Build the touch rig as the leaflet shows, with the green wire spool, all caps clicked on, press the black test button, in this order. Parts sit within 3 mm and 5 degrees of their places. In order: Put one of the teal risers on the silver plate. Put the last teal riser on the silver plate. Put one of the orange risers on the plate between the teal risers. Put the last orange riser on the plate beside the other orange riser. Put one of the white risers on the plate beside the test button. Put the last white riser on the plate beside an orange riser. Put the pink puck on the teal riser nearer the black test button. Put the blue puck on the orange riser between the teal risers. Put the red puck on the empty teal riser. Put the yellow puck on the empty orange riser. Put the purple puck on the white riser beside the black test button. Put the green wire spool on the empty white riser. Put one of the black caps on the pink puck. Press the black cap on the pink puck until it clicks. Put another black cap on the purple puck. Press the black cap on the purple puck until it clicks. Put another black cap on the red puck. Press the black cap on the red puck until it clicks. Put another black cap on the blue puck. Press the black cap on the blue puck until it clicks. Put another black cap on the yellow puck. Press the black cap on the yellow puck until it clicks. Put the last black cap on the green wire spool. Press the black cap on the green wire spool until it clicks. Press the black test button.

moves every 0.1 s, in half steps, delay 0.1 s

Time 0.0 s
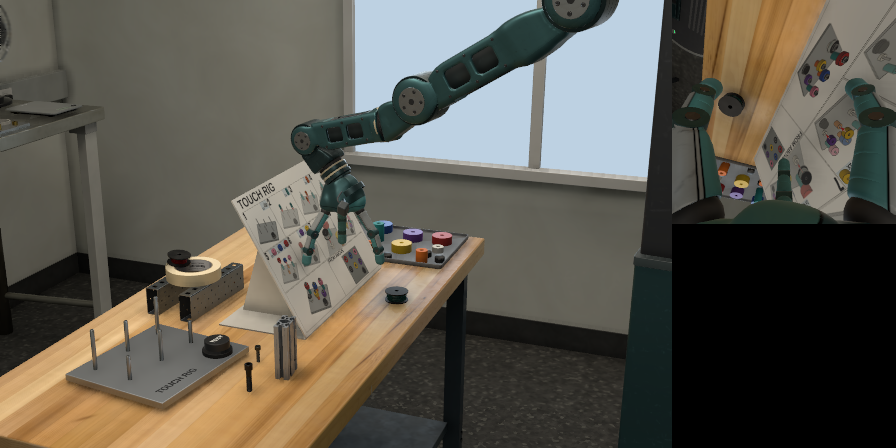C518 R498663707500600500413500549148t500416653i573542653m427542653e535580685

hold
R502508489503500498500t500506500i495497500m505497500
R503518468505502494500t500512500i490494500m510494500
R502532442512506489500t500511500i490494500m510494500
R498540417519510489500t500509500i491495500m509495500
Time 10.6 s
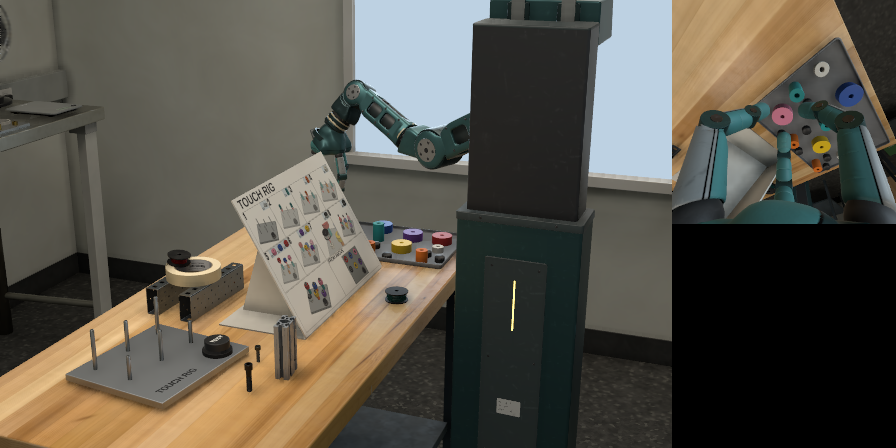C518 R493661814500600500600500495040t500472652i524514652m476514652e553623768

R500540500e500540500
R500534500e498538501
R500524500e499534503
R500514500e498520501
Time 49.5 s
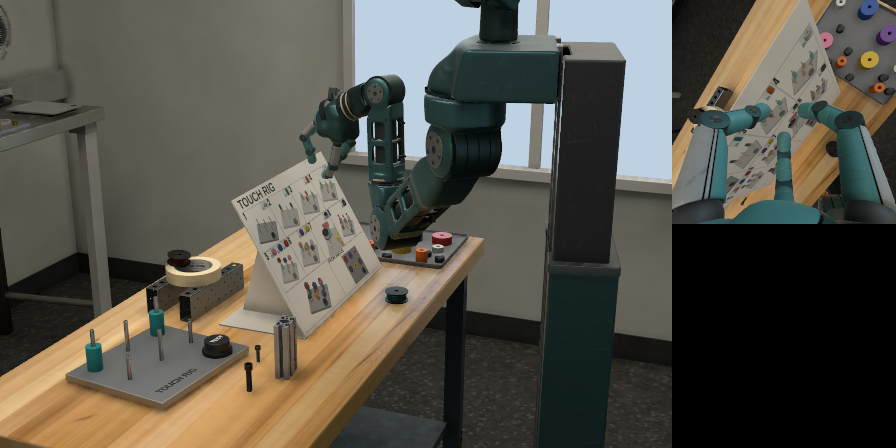C518 R492626739477587543589537473038t500473652i524514652m476514652e524646695

R584550551489508488500
R582550550487508486500
R581552549485508487500
R582554547484506489500
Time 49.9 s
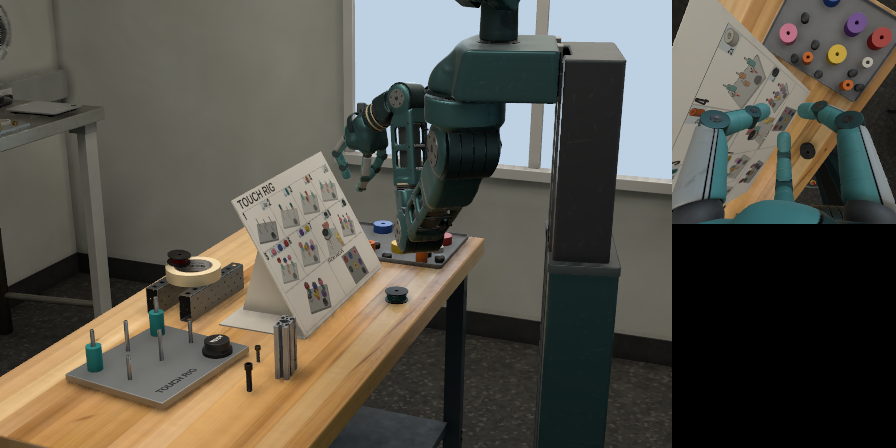C518 R510637750488592536590525465038t500473652i524514652m476514652e536648696

R582556547481506489500
R581556549480506491500
R579558548477504491500
R577564546476502493500
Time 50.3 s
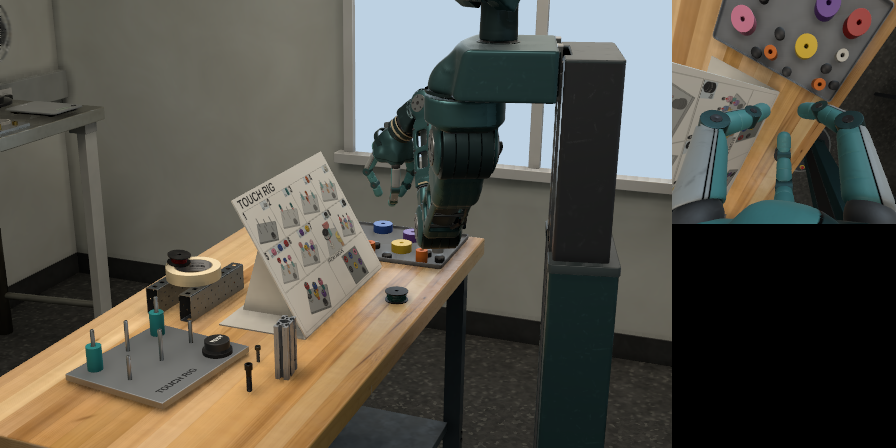C518 R528649760496598522590513458038t500473652i524514652m476514652e546647698

R572568543476500496500
R561574538476500496500
R544570528482500497500
R523560516491500499500
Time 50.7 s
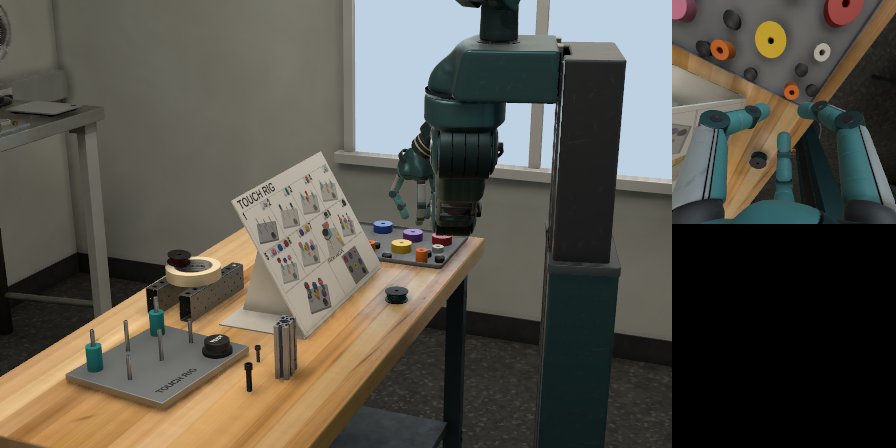C518 R543665769499600502590502457038t500473652i524514652m476514652e553642702

R510540507
R502516501
hold
hold
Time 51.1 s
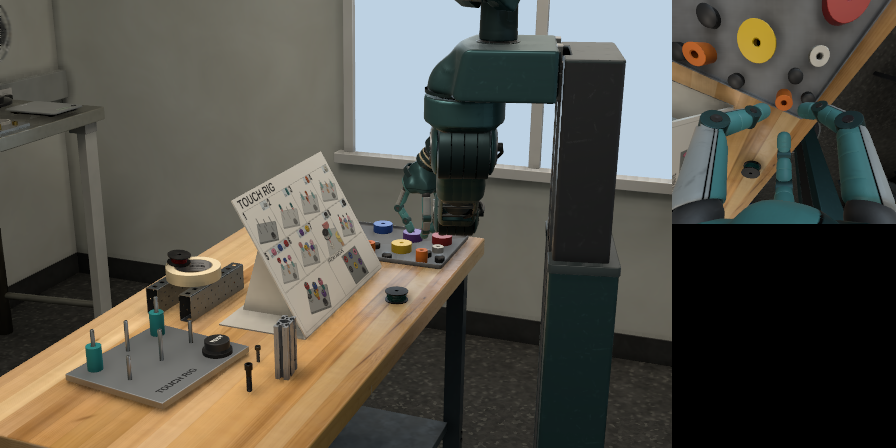C518 R545672770500600500590500457038t500473652i524514652m476514652e555641702

hold
R499522502
R499544502
R499550502
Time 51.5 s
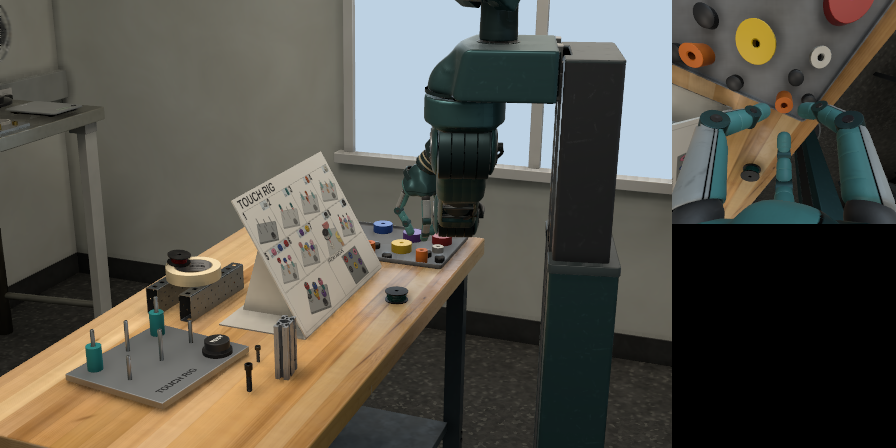C518 R545674770500600501590500457038t500473652i524514652m476514652e555642702

R500546500t500501500i498499500m502499500
R500540500t500507500i493496500m506496500
R500530500t500511500i490494500m509495500
R500516500t500511500i490494500m510494500
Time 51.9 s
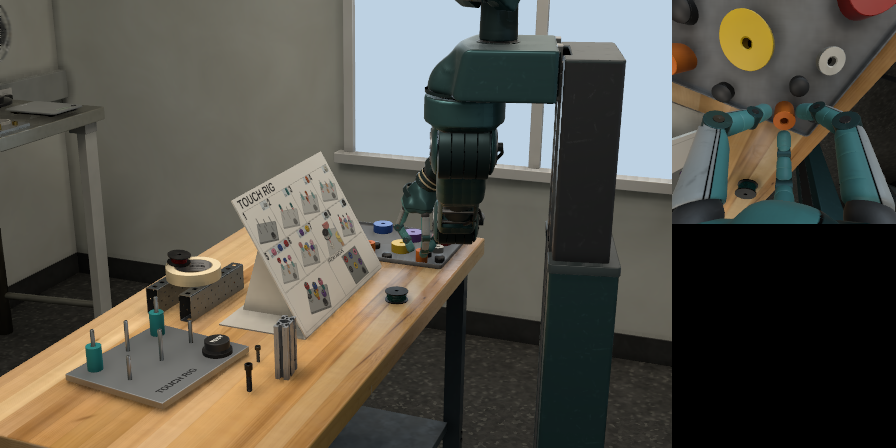C518 R545685770500600500590500457030t500477652i520512652m480512652e555645700

Rt500508500m507496500
Rt500503498i494496496m506497496
Rt500508495i487493492m512493492
Rt500511493i483490489m516491489
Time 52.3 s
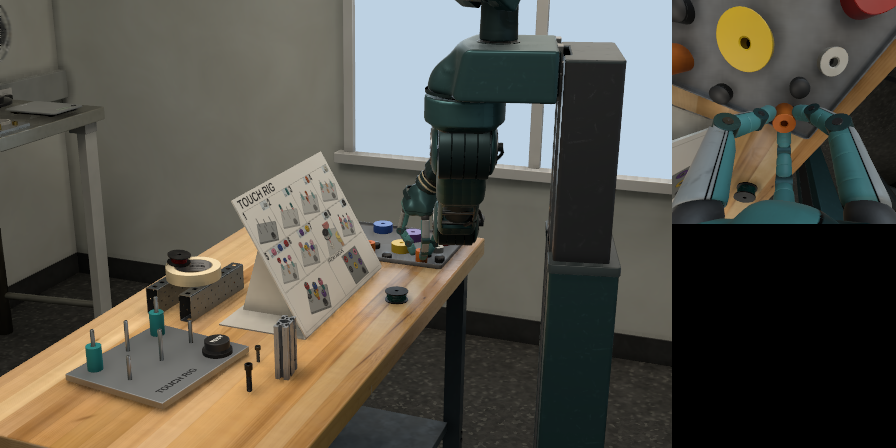C518 R545685770500600501590501457023t500480653i517510653m482510653e555645699

Ri484491491m515491491
hold
hold
R498478499
R497452498
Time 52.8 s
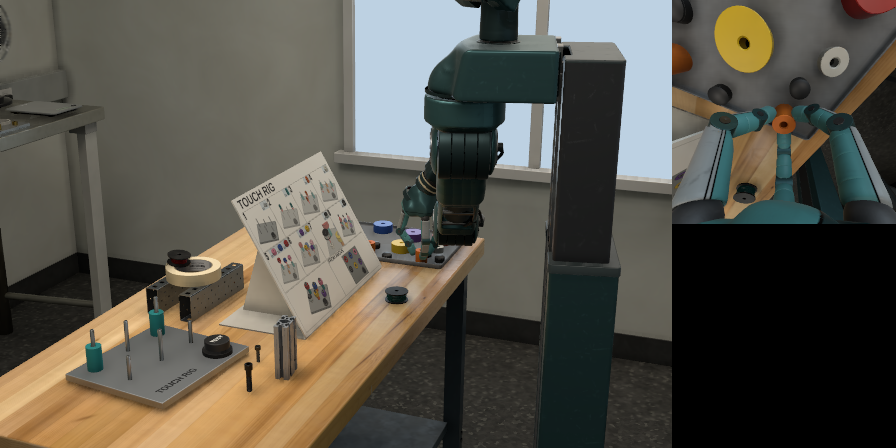C518 R545686770500600500590500457022t500481652i516510652m483510652e555646699

R487424494506500499500
R476408486512500501500
R463404479516498501500
R454406475518498503500
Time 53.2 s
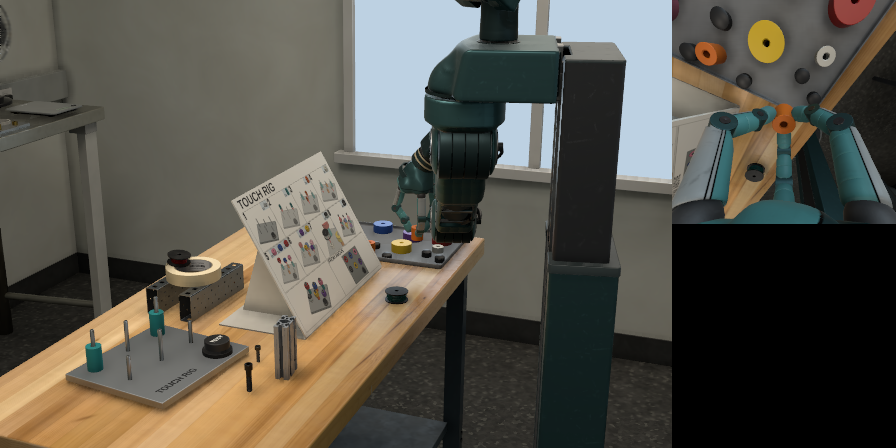C518 R541668768500600507590503457022t500481652i516510652m483510652e553644700

R445412471519498504500
R440416468521498505500
R435422464521498505500
R433424463520498506500
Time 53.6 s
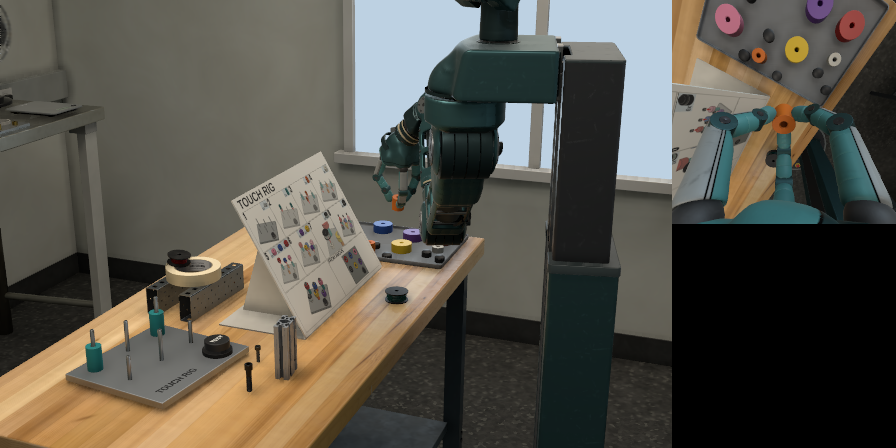C518 R529649762497597523591513460022t500480652i516510652m483510652e548645699

R429428463519496508500
R426432463518494510500
R423436461516494511500
R422440458515494513500
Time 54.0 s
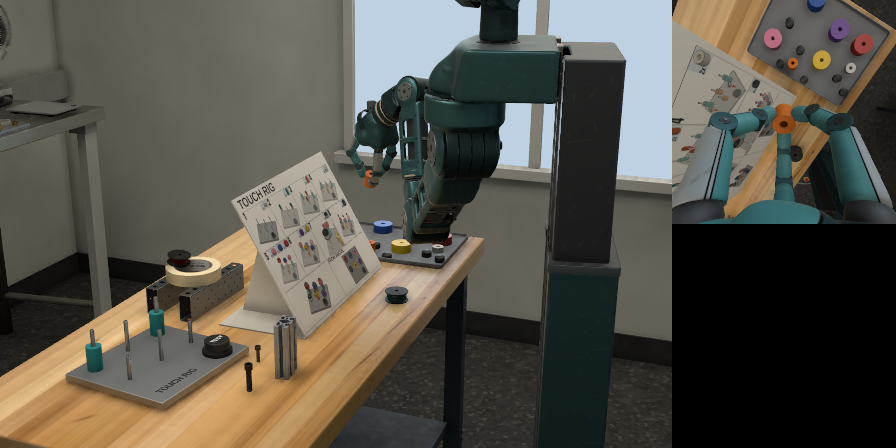C518 R513634755490593536591524465022t500480652i516510652m483510652e540645700

R420444454514492512500
R418448453511492512500
R418454453506492512500
R415456451504490512500
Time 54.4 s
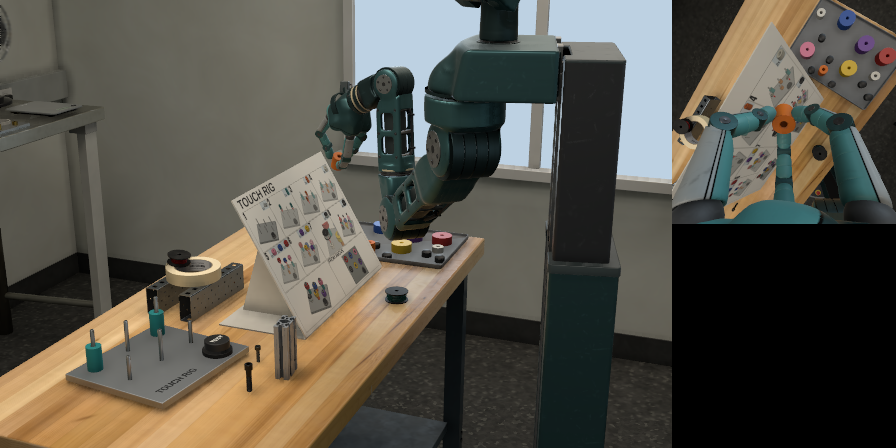C518 R495622745479587544590535473022t500480652i516510652m483510651e529642699

R414462448502488511500i485491491m514491493
R414468445500488510500
R413476442499490509500
R413482440494490508500
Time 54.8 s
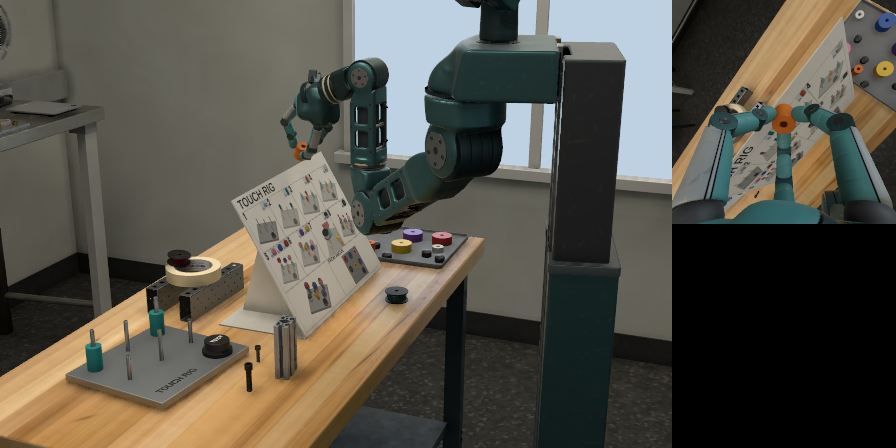C518 R476614733469585543589542481022t500480652i516509652m483510652e516638697

R414490438492488504500
R416498435492486502500
R419506431490486500500
R420510430488486499500
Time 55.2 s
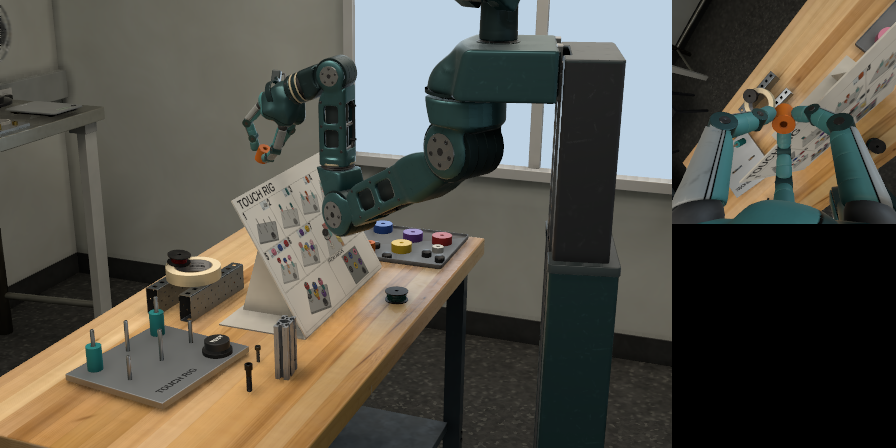C518 R457612719463586535589543486022t500480652i516509652m483510652e502636690

R424518428487486494500
R425524426487486491500
R428530425488486489500
R432534426488486489500m514491493
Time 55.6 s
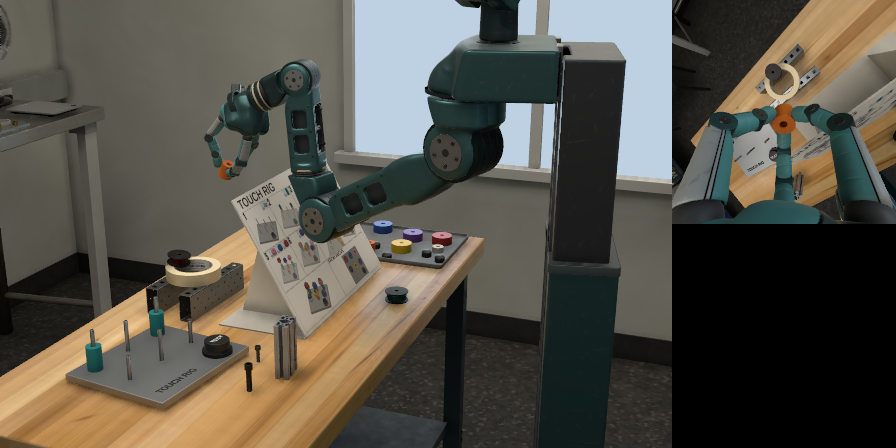C518 R440617703465591523592538491022t500480652i516509652m483510652e491635680

R436538424489486488500m513491493
R436540424490486486500m513491493
R437546422490486486500i486491492m513491493
R439548423491486484500i486491492m513491493
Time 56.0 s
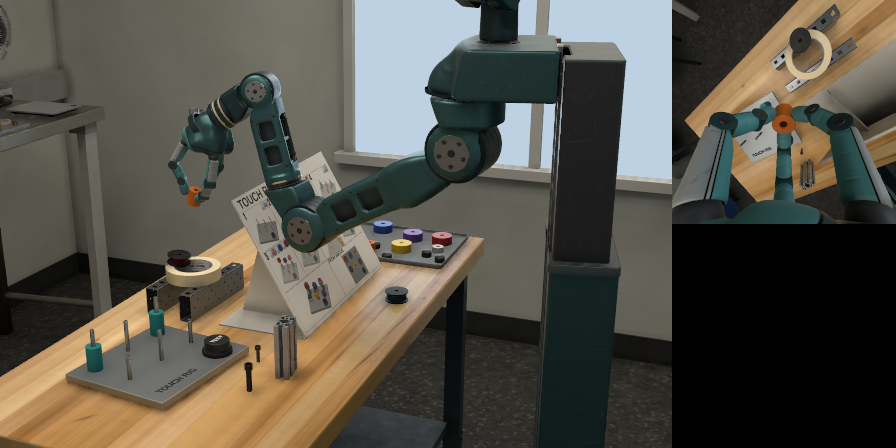C518 R426626686473596512596527499022t500480652i516509652m483510652e484635668

R442550426491486484500i486491492m513490493
R444552427493486485500i486491492m513490493
R445558428496486485500i486491492m513490493
R445560428496486485500i486491492m513490493
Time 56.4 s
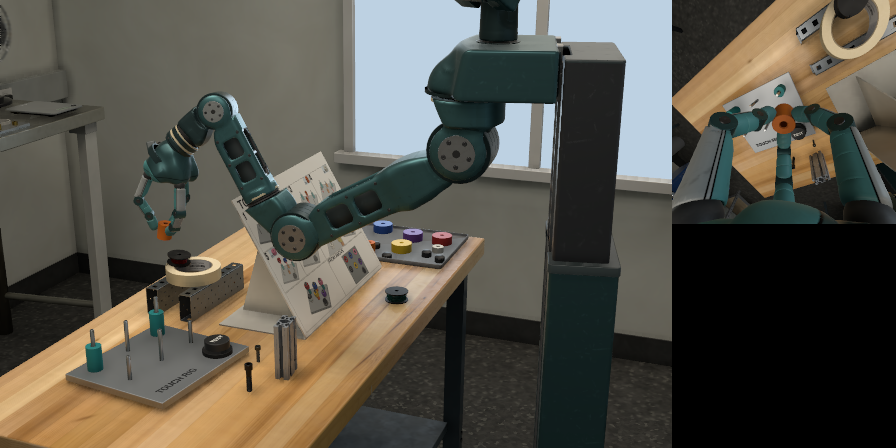C518 R414637670485599504599515508022t500480652i517510652m483510652e479635657

R447562429496486485500i486491492m513490493
R449566433496488488500i486491492m513490493
R456574440497488491500i486491492m513490493
R462578449498490492500i486491492m513490493
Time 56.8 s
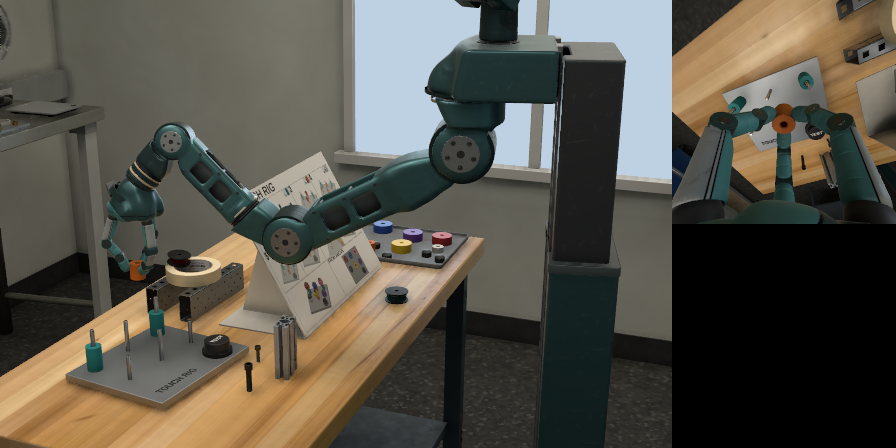C518 R403652654496600501598504517022t500480652i517510652m483510652e475634648

R476566468499494494500i486490492m513490493
R489548485i486490492m513490493
R497526498i486490492m513490493
Ri486490492m513490493
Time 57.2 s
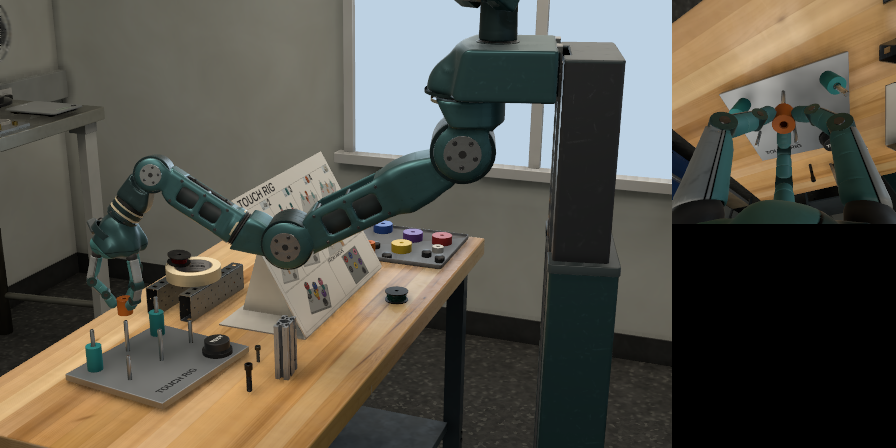C518 R399665648500600500598500521022t500480652i516510652m483510652e475634644

R499500502i486490492m513490493
R500500500i486490492m513490493
Ri486490492m513490493
R500506500i486490492m513490493
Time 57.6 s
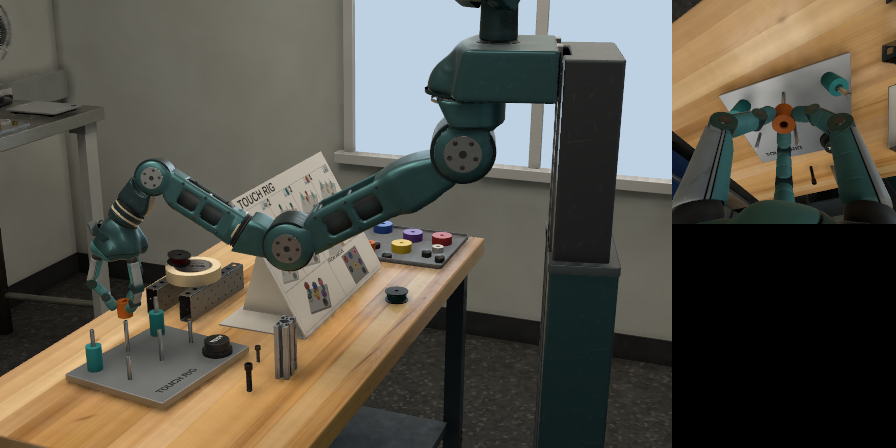C518 R398665648500600500598500521022t500480652i516510652m483510652e475635644

R497512501i486490492m513490493
R497516501i486490492m513490493
R498520499i486490492m513490493
R500532500t500512494i486490492m513490493
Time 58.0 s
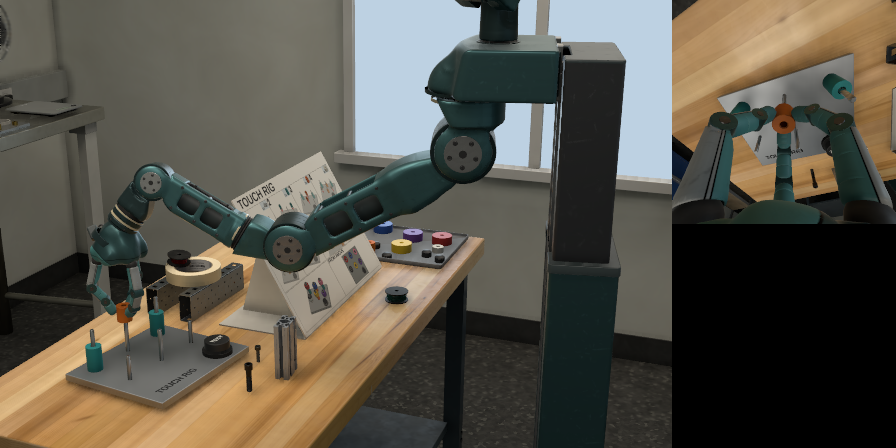C518 R398667648500600500598500521022t500480652i516510652m483510652e476636644

R500542500i486490492m513490493
R500550500i486490492m513490493
R500552500t500509496i489492494m510492495
R500544500t500503499i496497499m503497499
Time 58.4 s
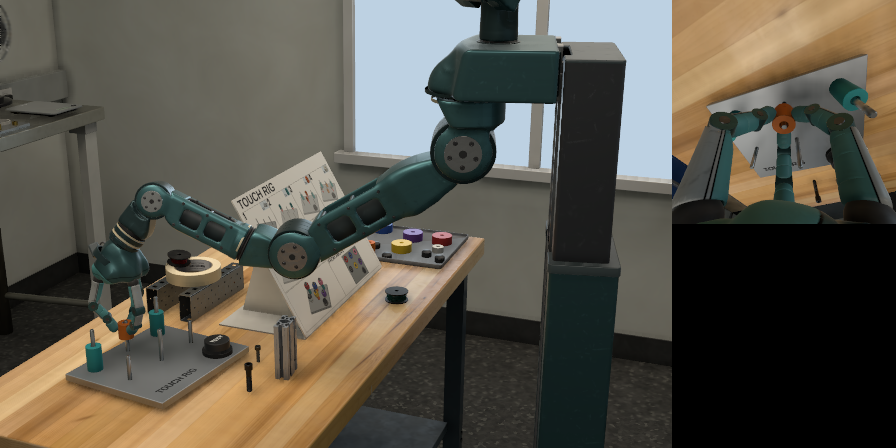C518 R398677648500600500598500521022t500480651i517510652m483510652e478639643

R500528500t500499500i501500500m499500500
R500512500t500499500
Rt500498499i501501499m499501499
Rt500498500i502501500m498501500
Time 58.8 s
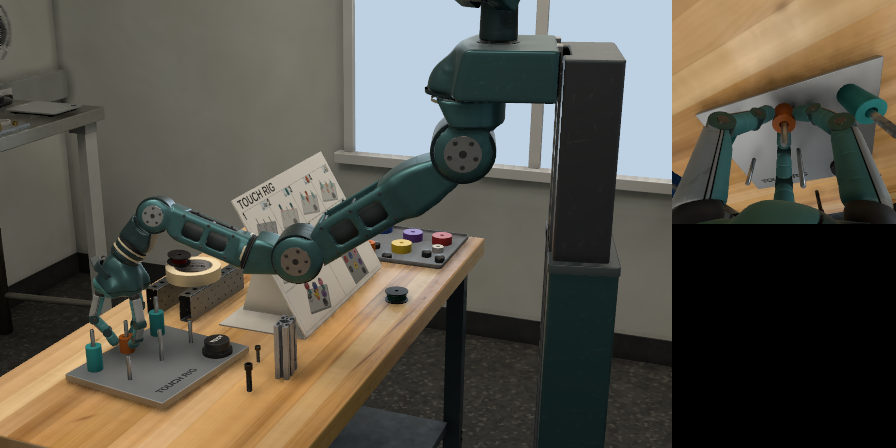C518 R398683648500600500598500521026t500478652i518511652m481511652e479641643

Rt500495500i505503500m495503500
Ri505503500
hold
R502490501t500498500
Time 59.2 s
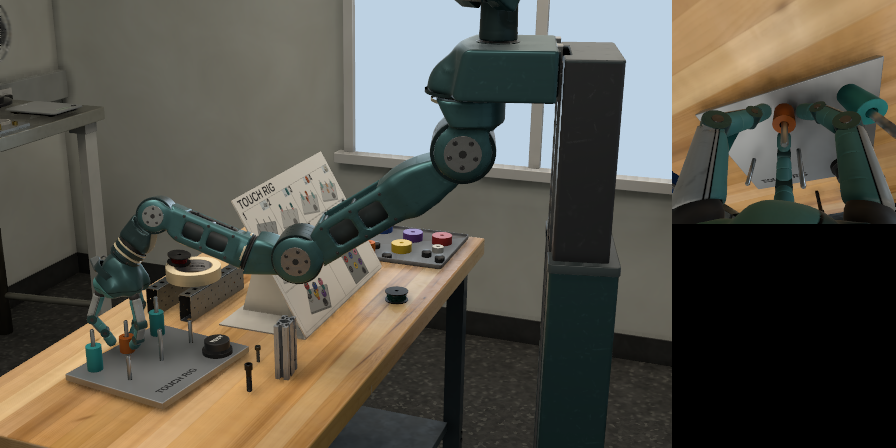C518 R398683648500600500598500521036t500474652i523513652m477513652e479641643

R500470500
R500442493500496500500
R504418481500488500500
R504406469500482500500
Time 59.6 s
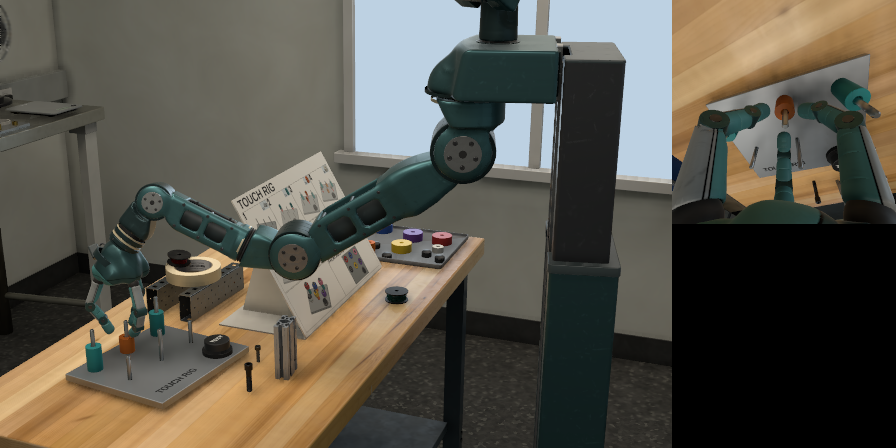C518 R398674647499600500597501523038t500472652i524514652m476514652e478639643

R507404459501478498500
R508404454501474498500
R508404454500474500500
R509406452498476499500
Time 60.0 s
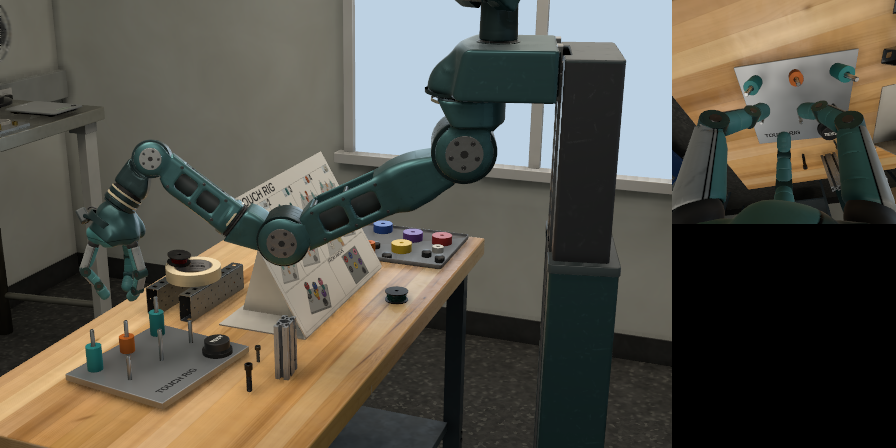C518 R400656640499600501593500538038t500472652i524514652m476514652e473631640

R510404454498478499500
R509406455499478497500
R509406455501478498500
R510408454500478500500
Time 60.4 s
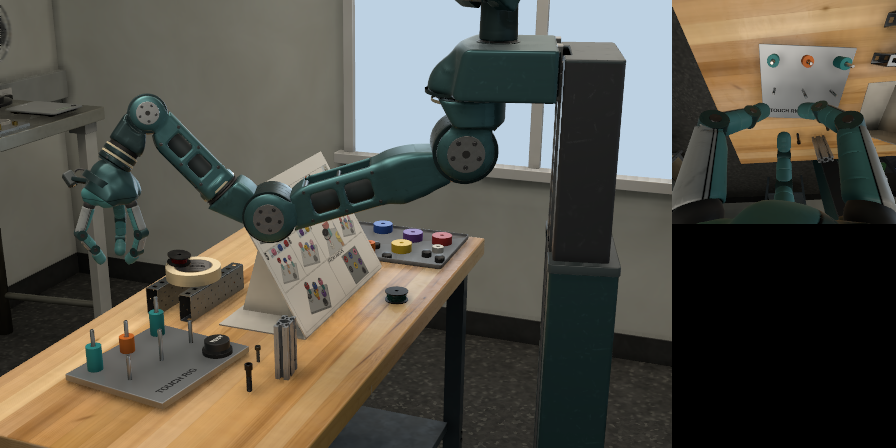C518 R402632628500600500584500555038t500472652i524514652m476514652e467619637

R510408454498478499500
R509420460498480499500
R506442470500484500500
R504466483500492500500
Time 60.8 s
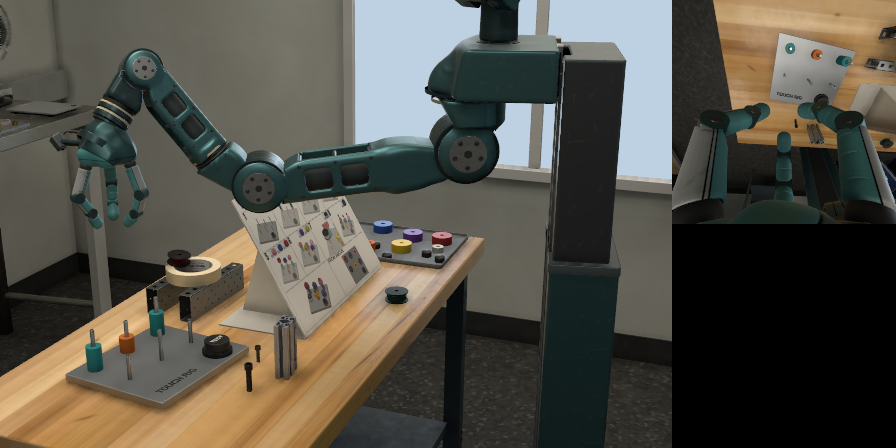C518 R404614619500600500574500567038t500472652i524514652m476514652e464605632

hold
R501498498
hold
R500500500
B500500498
